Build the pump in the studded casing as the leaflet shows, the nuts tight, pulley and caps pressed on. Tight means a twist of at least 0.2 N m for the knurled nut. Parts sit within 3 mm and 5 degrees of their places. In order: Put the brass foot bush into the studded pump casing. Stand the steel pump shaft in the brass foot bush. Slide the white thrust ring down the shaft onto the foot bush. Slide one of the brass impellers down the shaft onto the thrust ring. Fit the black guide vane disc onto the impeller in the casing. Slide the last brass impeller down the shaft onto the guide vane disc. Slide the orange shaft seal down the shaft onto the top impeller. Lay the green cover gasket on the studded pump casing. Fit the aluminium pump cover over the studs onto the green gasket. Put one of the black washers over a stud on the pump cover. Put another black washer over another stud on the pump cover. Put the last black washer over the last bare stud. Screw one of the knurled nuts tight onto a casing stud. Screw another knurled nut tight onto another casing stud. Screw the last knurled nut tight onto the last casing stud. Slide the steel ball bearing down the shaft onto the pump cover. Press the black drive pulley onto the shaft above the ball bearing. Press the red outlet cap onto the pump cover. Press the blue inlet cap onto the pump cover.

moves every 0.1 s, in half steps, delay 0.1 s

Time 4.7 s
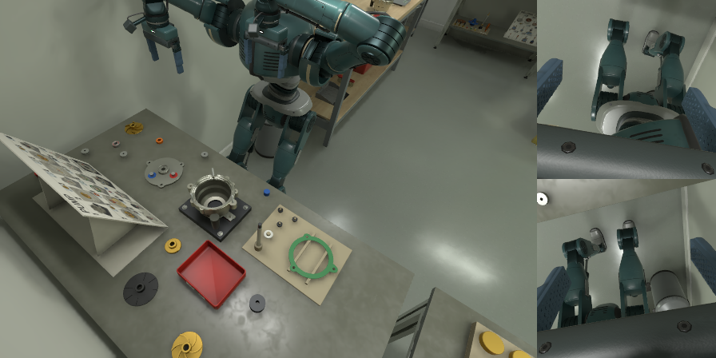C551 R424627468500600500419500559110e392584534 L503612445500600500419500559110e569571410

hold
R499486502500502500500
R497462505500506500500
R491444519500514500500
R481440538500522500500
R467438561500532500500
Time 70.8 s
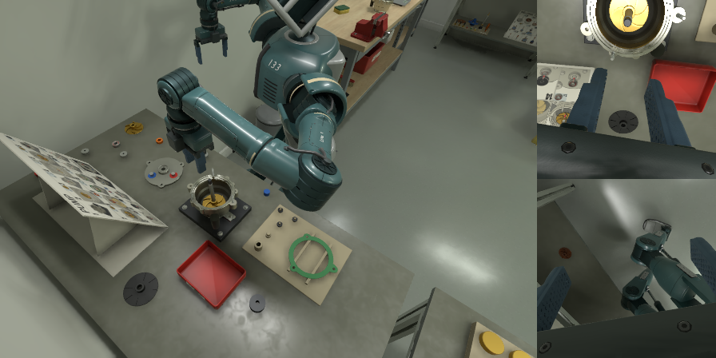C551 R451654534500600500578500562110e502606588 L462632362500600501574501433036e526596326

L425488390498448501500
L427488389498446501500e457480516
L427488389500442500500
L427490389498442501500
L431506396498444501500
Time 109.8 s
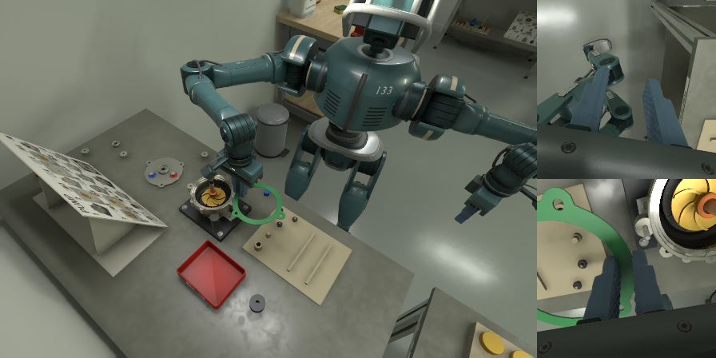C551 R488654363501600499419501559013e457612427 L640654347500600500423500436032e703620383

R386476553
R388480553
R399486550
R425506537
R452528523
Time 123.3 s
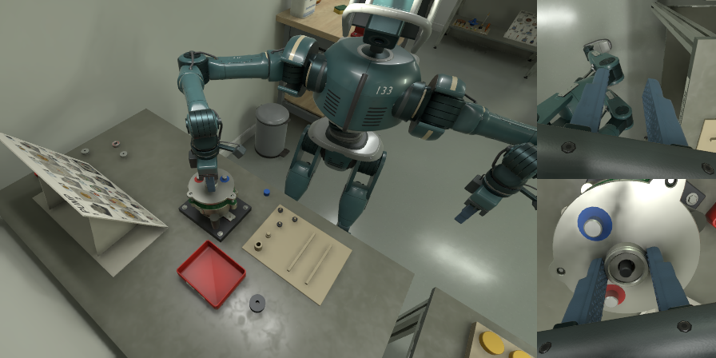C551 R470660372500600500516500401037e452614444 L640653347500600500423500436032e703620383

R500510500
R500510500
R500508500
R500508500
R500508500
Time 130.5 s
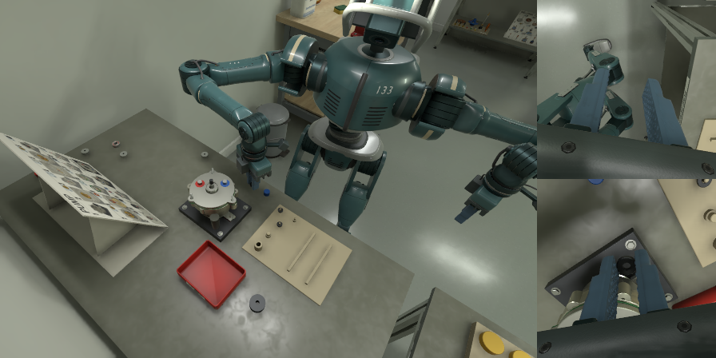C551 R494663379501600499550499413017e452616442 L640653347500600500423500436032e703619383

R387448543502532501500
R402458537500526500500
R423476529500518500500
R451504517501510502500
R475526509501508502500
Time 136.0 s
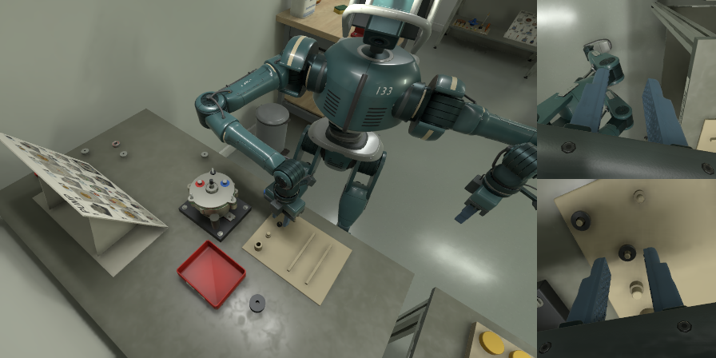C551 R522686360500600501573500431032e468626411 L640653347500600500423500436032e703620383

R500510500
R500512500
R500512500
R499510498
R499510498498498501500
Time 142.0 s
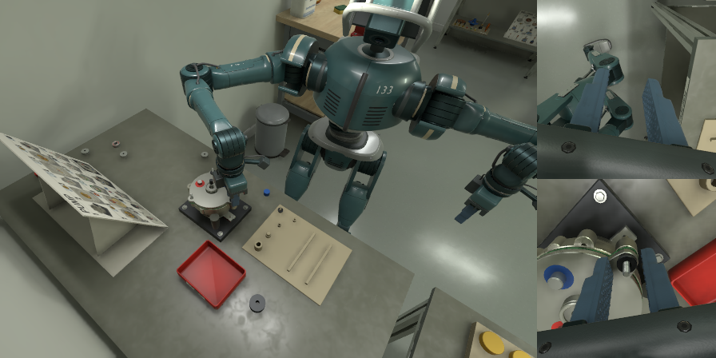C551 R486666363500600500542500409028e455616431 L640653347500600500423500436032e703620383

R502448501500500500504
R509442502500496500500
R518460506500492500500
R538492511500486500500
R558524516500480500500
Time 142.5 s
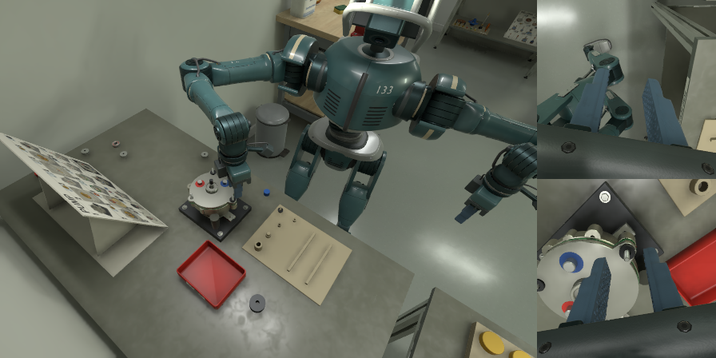C551 R490656364500600499547499412032e456613430 L640653347500600500423500436032e703620383

R580550520502472501500e509514479
R595562522501464502500e513516470
R602566525500460500500e517526464 Le500504500
R598568526500460500500
R583566523500466500500
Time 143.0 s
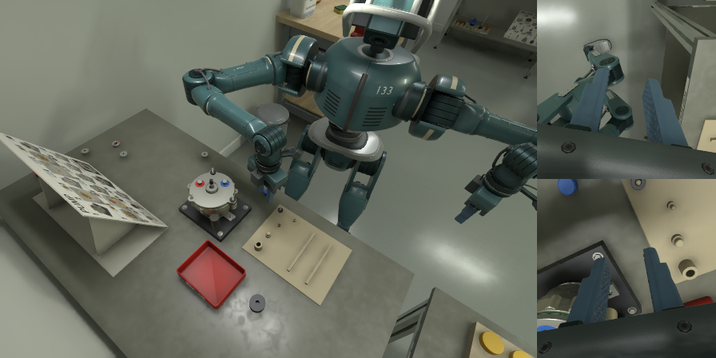C551 R511669370500600500569500428032e459617425 L640653347500600500423500436032e703620383

R563566518499474498500
R536562509499484498500
R516558504502490499500
R502534499
R500512500
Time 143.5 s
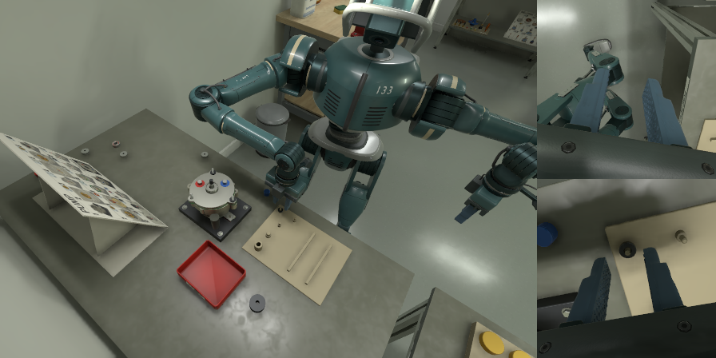C551 R523686373500600501581501441032e463625418 L640653347500600500423500436032e703620383

hold
R500500500
hold
R500504500
R500508500
R500510500
R499510498
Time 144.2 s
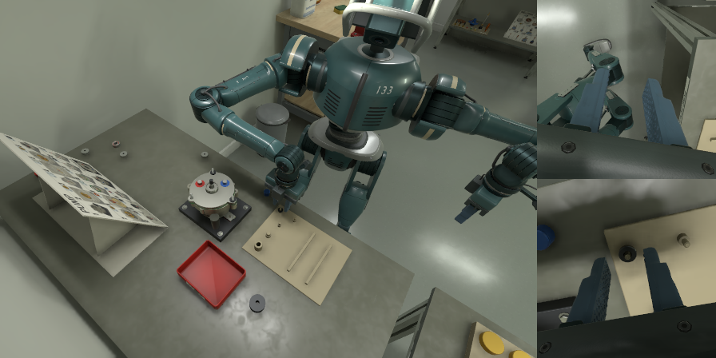C551 R523687373500600500581500441032e463627418 L640653347500600500423500436032e703620383

R499510498498500501500
R500512500
R500512500
R500510500
R500508500
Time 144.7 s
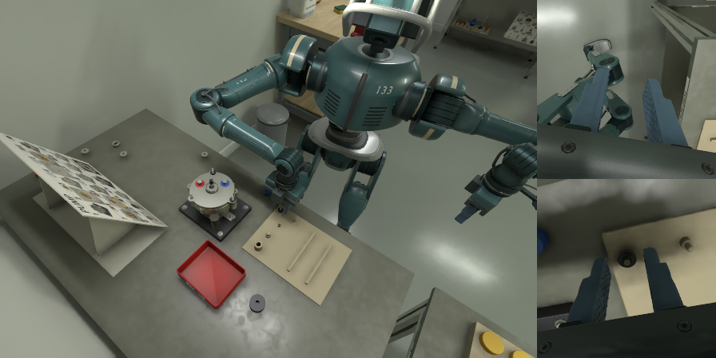C551 R523690373500600500581500441032e464628418 L640653347500600500423500436032e703620383

R500510500
R500510500
R500510500
hold
hold
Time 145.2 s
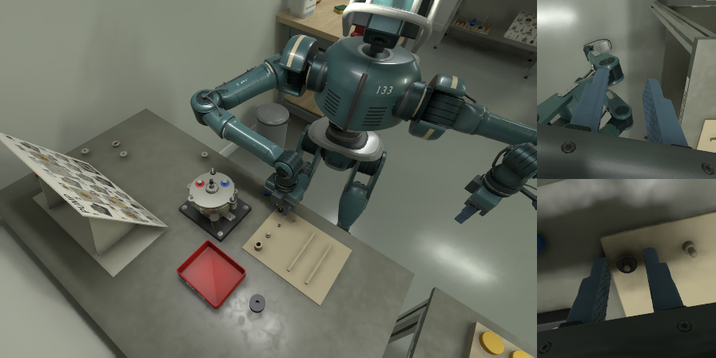C551 R523693373500600500581500441032e464629418 L640653347500600500423500436032e703620383

R500500500500500500468
hold
hold
hold
hold
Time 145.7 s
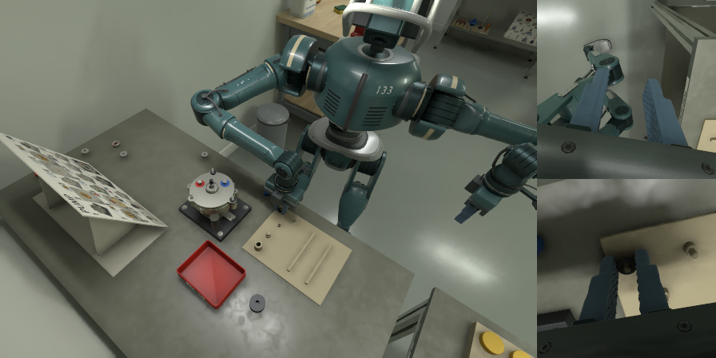C551 R523693373500600500581500441017e464629418 L640653347500600500423500436032e703620383

hold
R500472500500502500500
R494440500500506500500
R470422496500514500500
R444420492502524499500
R420418488502534499500e470454543
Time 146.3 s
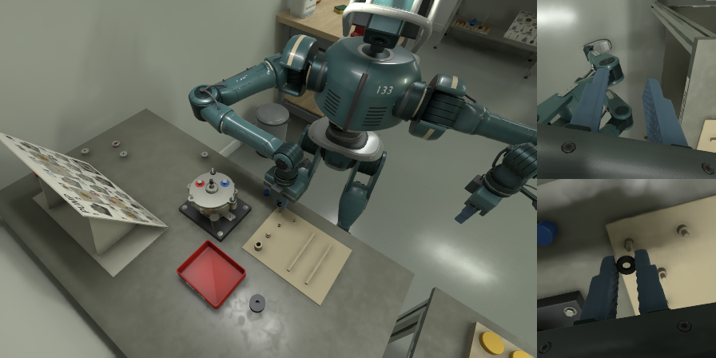C551 R520683372500600499578500438017e462625420 L640653347500600500423500436032e703620383

R405416486500540500500e470450549
R399416486500544500500 Le500496500
R397416486500548500500
R397422486500548500500
R397432486500546500500
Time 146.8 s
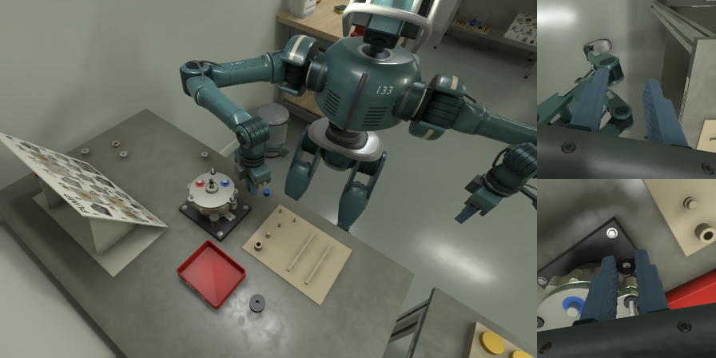C551 R494658368500600500546500411017e455611433 L640653347500600500423500436032e703620383

R392454483500544500500
R386482483501542502500
R388506484501534502500
R403522487501526502500
R435538490501520502500
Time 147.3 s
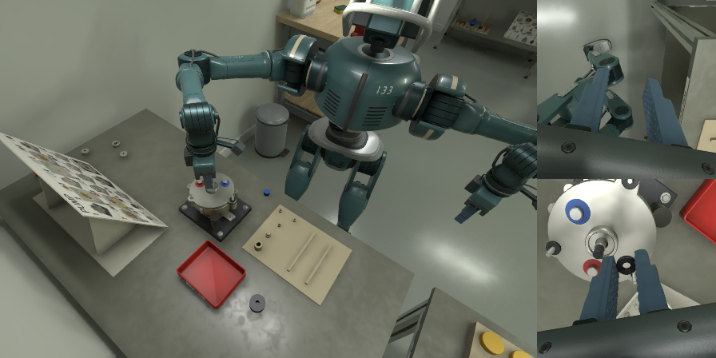C551 R465652364501600500512500401017e454610437 L640653347500600500423500437032e703620383

R467546494501514502500
R489534499
hold
hold
hold
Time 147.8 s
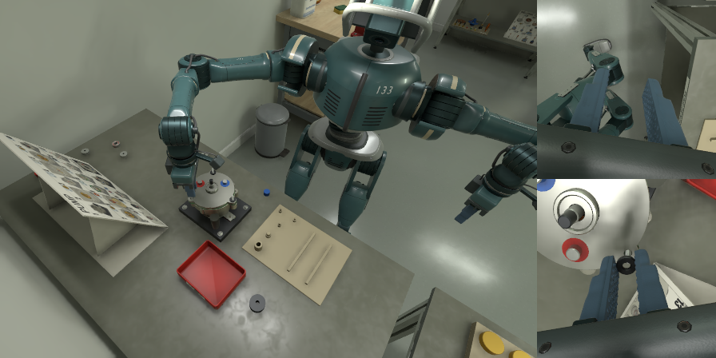C551 R458659363500600500503500400017e453613437 L640653347500600500423500436032e703620383

hold
R498504499
R496506499
R493508498
R494508500
R498510499
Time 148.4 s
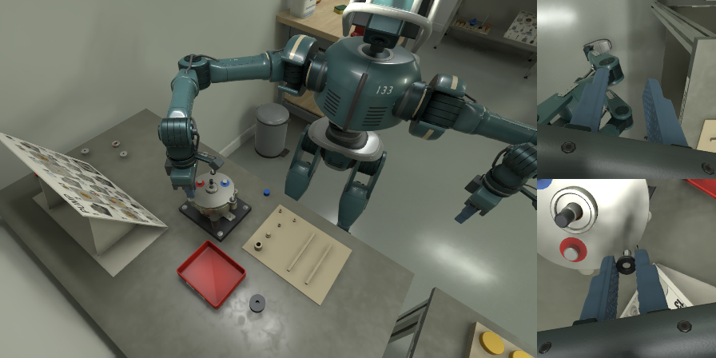C551 R458660363500600500503500400017e453613437 L640653347500600500423500436032e703620383

R500510500
R500510500
R500510500
R500510500
R500512500
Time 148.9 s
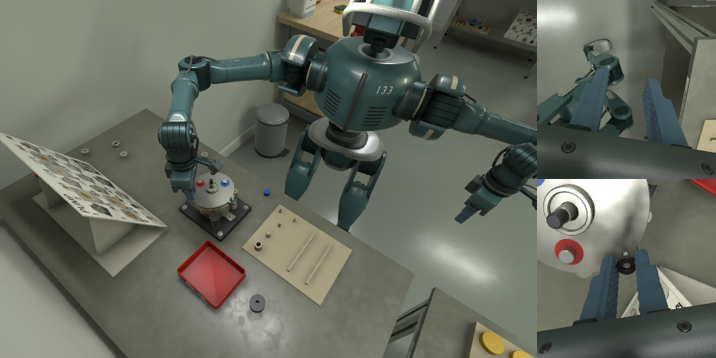C551 R457662363500600500504500400017e453614437 L640653347500600500423500436032e703620383

R500512500
R500510500
R500510500
R500510500
hold
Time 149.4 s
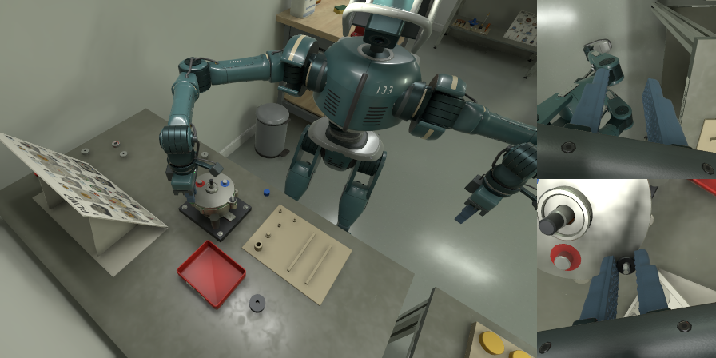C551 R457665363500600500504500400017e453615437 L640653347500600500423500436032e703620383

R500502500500500500511
hold
hold
hold
hold
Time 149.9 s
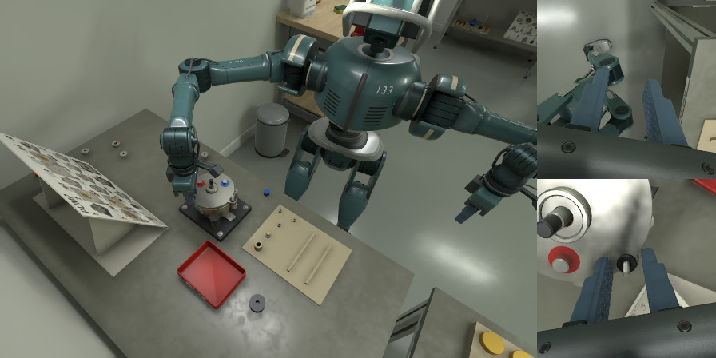C551 R457666363500600500503500400028e453616437 L640653347500600500423500436032e703620383

hold
R500472500
R501446502500496500513
R499438511498490501500
R498452525500480500500
R494476555500468500500
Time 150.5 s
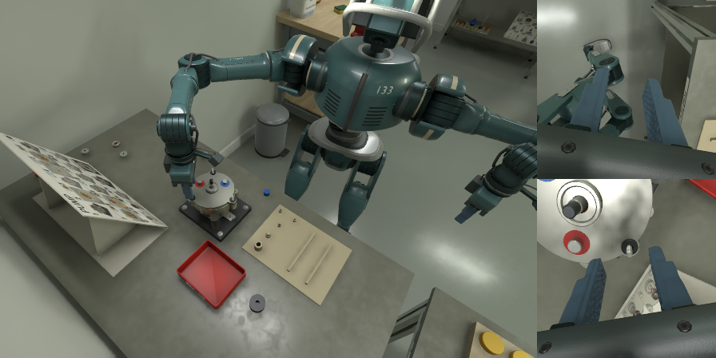C551 R457656364500600500509500400041e453613438 L640654347500600500423500436032e703620383

R493502583500454500500
R492520608500438500500
R490526619502426499500
R491534622502416499500
R492540618500412500500
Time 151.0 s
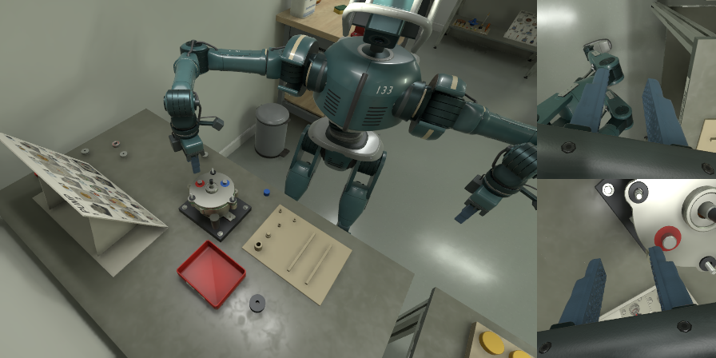C551 R455658389499600500557500418041e450614460 L640653347500600500423500436032e703620383

R492548616500410500500
R491554612502412499500
R490560610502416499500
R491562606502422499500
R495562590502436499500e542496580 Le501500502
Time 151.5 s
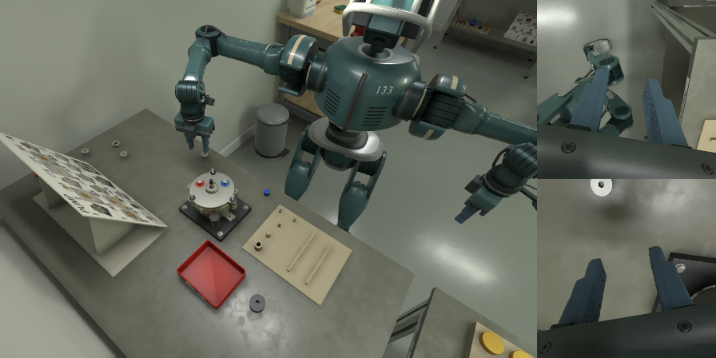C551 R453674422500600500599500489041e458614496 L640653347500600500423500436032e703620383

R496564571500452500500
R496562538500468500500
R498558517502480499500
R499536502
R500514500500498500500
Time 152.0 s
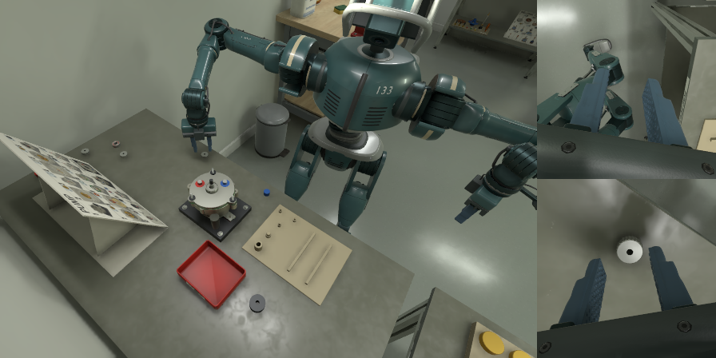C551 R452688431500600500599499517041e462614503 L640653347500600500423500436032e703620383

hold
hold
R500500500
R502502499
R504506501
R504508501
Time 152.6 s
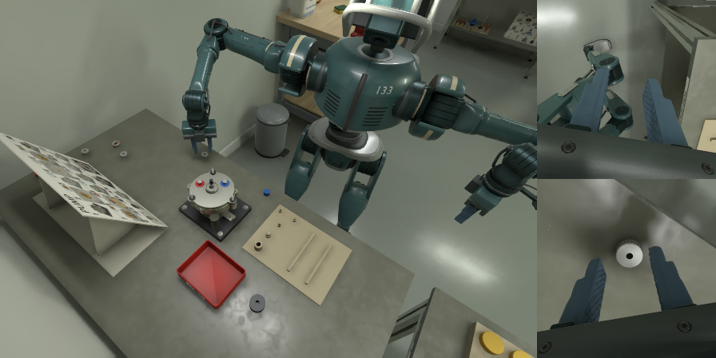C551 R452689432500600500599500517041e462614503 L640653347500600500423500436032e703620383

R504508499
R502508499
R500510500
R500510500
R500510500
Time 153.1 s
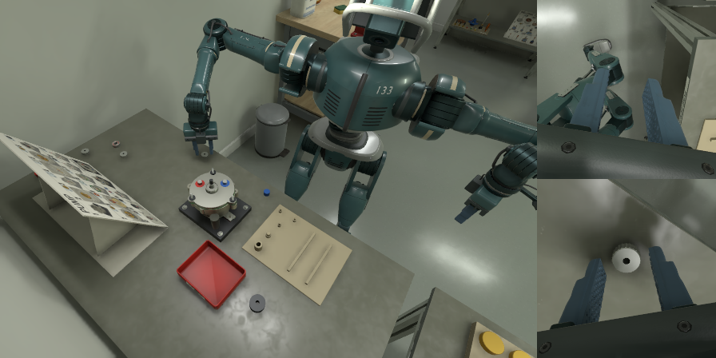C551 R453692431500600500599500517041e462614502 L640653347500600500423500436032e703620383

R500510500
R500510500
R500512500
R500510500
R500506500
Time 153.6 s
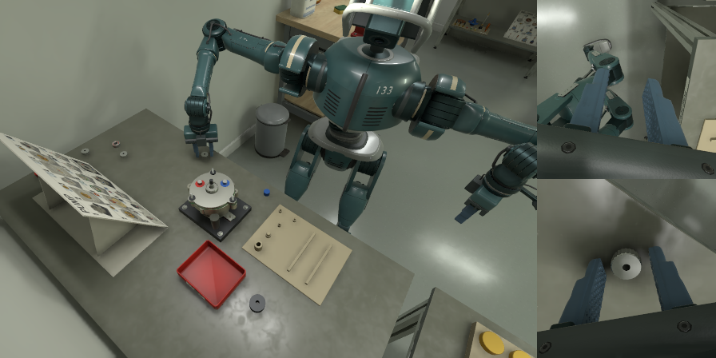C551 R453694431500600500599500516041e461614501 L640653347500600500423500436032e703620383

hold
hold
R500500500500500500460
hold
hold
hold
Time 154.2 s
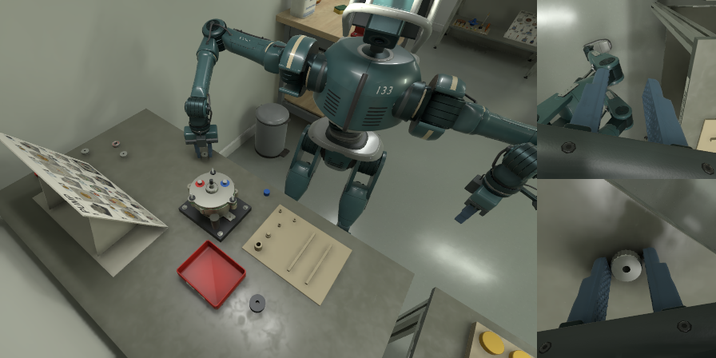C551 R453695431500600500599500516027e461614501 L640653347500600500423500436032e703620383

hold
hold
R501472498500484500500
R504444491500464500500
R509430473500440500500
R515434455500422500500
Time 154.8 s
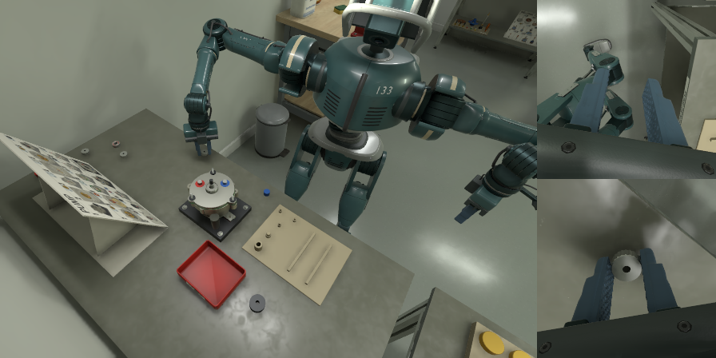C551 R453689431500600500596500528026e462613502 L640653347500600500423500436032e703620383

R517442446501412502500
R517448446501408502500
R516454450502410499500
R514456453502410499500
R514456453500410500500
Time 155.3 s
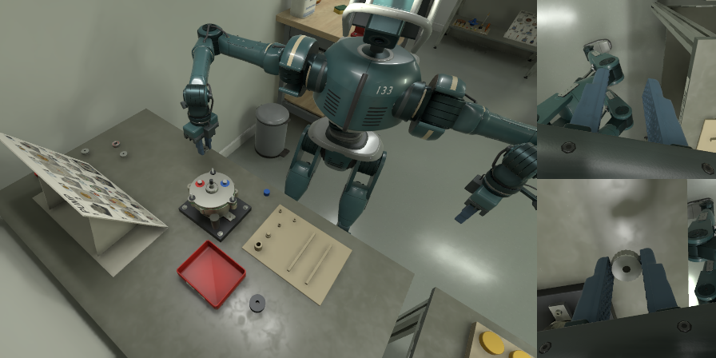C551 R458673417500600500541500591026e456615490 L640653347500600500423500436032e703620383

R515458455500410500500
R517458454500408500500
R514458453500408500500e484492448 Le502500499
R514458451500408500500
R516458450500410500500
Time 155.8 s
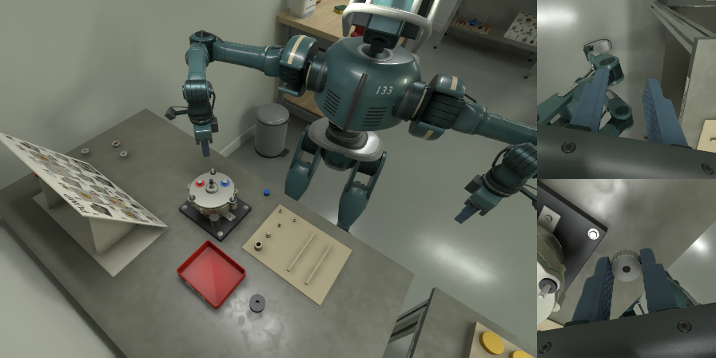C551 R461663406500600500468500595026e452615480 L640653347500600500423500437032e703620383

R519462445500410500500
R519464439500412500500
R520474437501418502500
R520488437501428502500e498490432
R515512455500444500500
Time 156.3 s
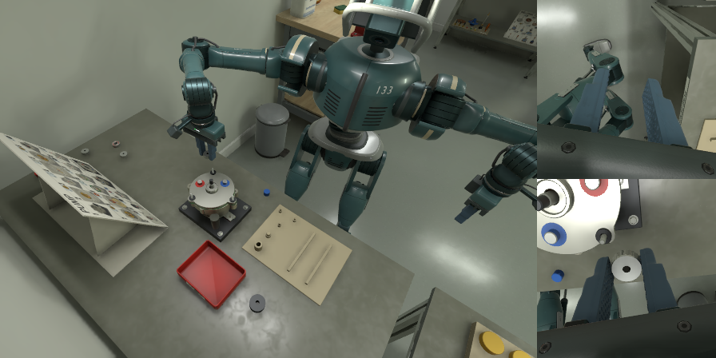C551 R466653391500600500410500543026e450613463 L640653347500600500423500436032e703620383

R508530475500460500500
R502526493498480501500
R501510498
R500500500500500500500
hold
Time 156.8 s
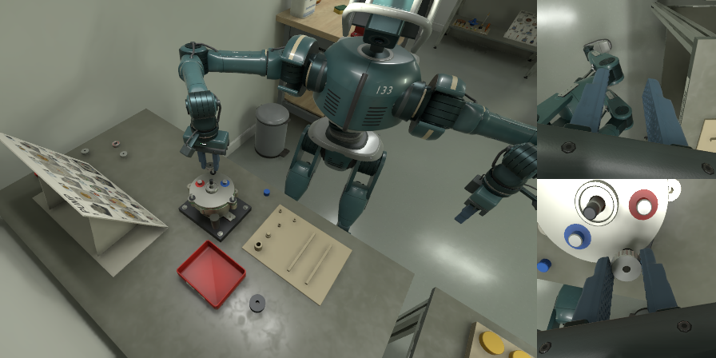C551 R468657385500600500401500514026e450614457 L640653347500600500423500436032e703620383

hold
R501502504
R502504508
R502506508
R500506508
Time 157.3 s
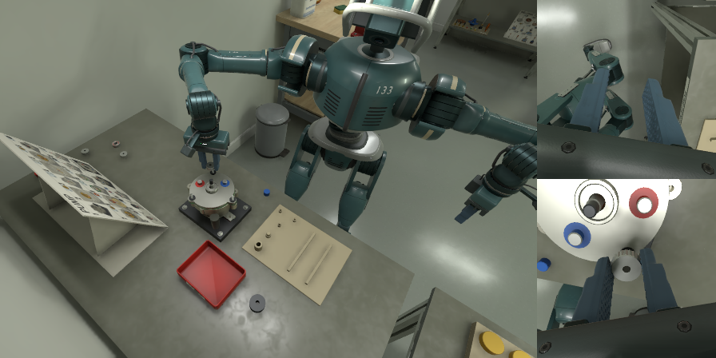C551 R468658386500600500401500514026e450614457 L640653347500600500423500436032e703620383

R500506508
R502506508
R502508506
R501510502
R500512500
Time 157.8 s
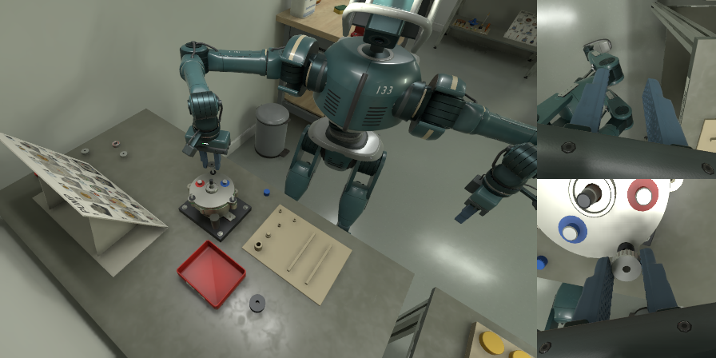C551 R469660387500600500401500514026e450615459 L640653347500600500423500436032e703620383

R500512500
R500510500
R500510500
R500512500
R500512500
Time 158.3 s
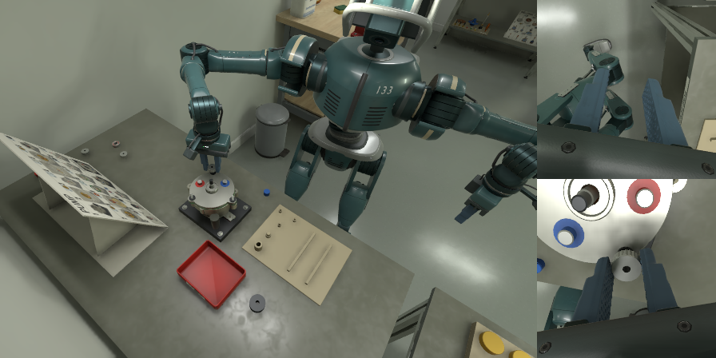C551 R469663387500600500401500514026e450615459 L640653347500600500423500436032e703620383

hold
hold
hold
R500506500500546500500
R500506500500592500500
R500506500500612500500
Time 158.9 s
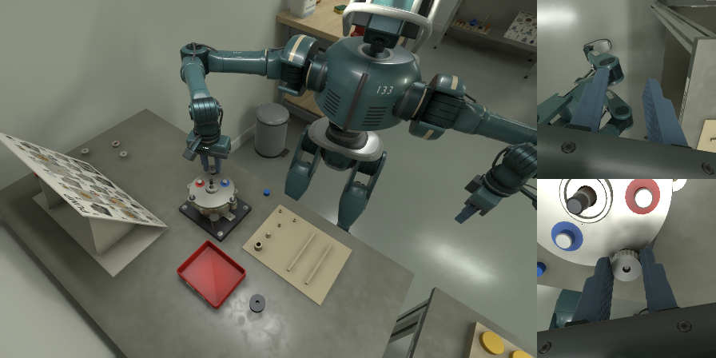C551 R469663387500600500406500534026e450616459 L640653347500600500423500436032e703620383

R500506500498616501500
R500506500498616501500e499496502
R500506500499618498500
R500506500499618498500
R499506498499616498500
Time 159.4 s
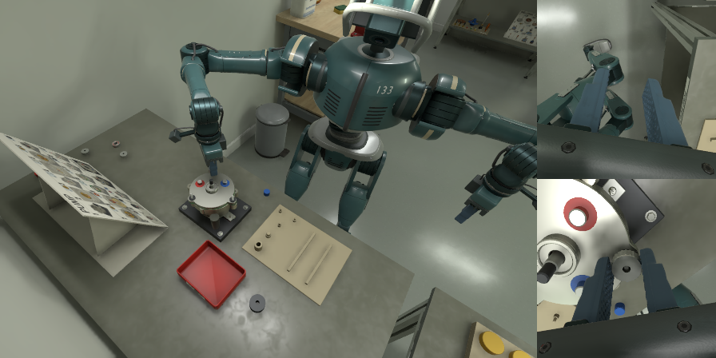C551 R469663387499600500472500596026e450615460 L640653347500600500423500436032e703620383

R499506498498616501500
R499506498498618501500e498496501
R499506498498616499500
R499506498498616499500
R499506498500616500500
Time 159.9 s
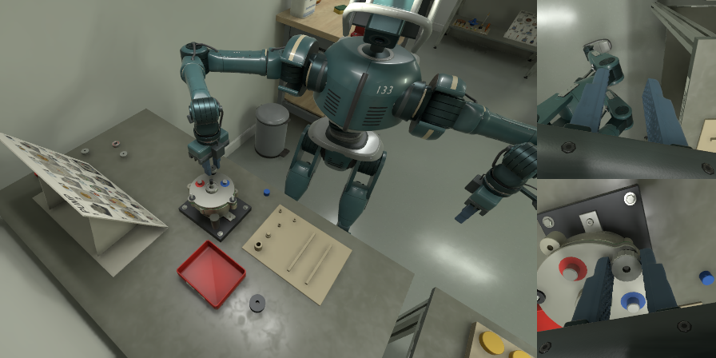C551 R469663387500600500569500572026e450615460 L640653347500600500423500436032e703620383

R499506498500618500500
R499506498498618501500
R499506498498616501500e499498502
R498506499498616501500
R498506499499618498500
